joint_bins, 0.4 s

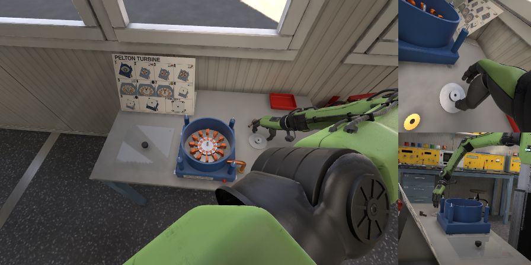R joints -55 77 80 16 70, 269 -547 73, 0 0 -100, 99 15 0, 57, tips 15 11 125, 24 83 126, 7 83 126, -10 41 66. Torso joints 768. Base. Head -37 57. Camera 105 -42 769, 43 -33 -84, -61 -80 0

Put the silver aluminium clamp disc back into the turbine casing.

129 126 128 127 126 150 128 128 128 128 128 128 128 128 128 128 128 128 95 128 128 128 128 128
